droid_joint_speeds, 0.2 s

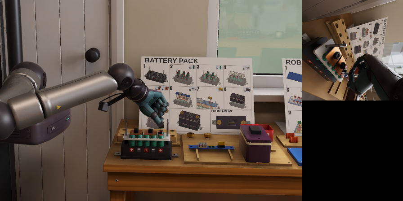R joints 77 97 103 118 -72 55 -77, 501 13 93, 63 11 -77, -17 99 0, 6, tips 18 32 107, 18 60 108, 7 45 63, -10 43 56, -22 42 50. Torso joints 570. Base. Camera 734 -1326 475, -20 96 -22, 98 20 1

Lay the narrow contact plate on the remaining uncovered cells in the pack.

[0.01, 0.00, -0.01, 0.00, 0.00, -0.01, -0.01, 1.00, 0.000, 0.000, 0.000, 0.000, 0.000, 0.000, 0.000, 0.000, 0.000, 0.000, 0.000, 0.000, 0.000, 0.000, 0.000, 0.000, 0.000, 0.000, 0.00]
